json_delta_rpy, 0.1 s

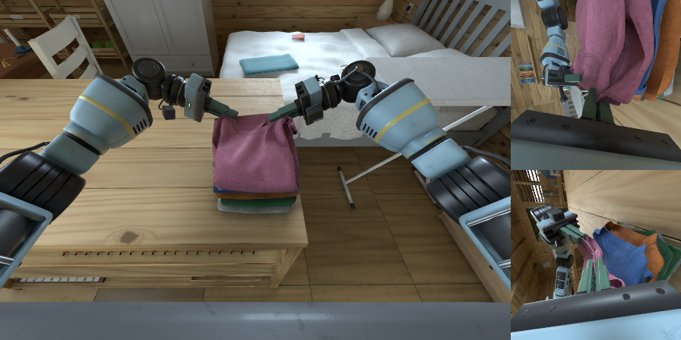R 614 -48 963, -14 91 -39, 25 -35 -90, 4. L 626 60 964, -14 -91 -39, 25 35 -90, 4. Base. Head 0 52. Camera 199 0 1275, 62 0 -79, 0 -100 0

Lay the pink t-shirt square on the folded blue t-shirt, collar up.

{"right": {"position": {"x": 3.3, "y": 0.4, "z": -3.7}, "rotation": {"roll": -0.1, "pitch": 1.4, "yaw": -0.1}, "grip": 0.00}, "left": {"position": {"x": 3.2, "y": 0.0, "z": -4.1}, "rotation": {"roll": 0.1, "pitch": 1.5, "yaw": 0.4}, "grip": 0.00}}
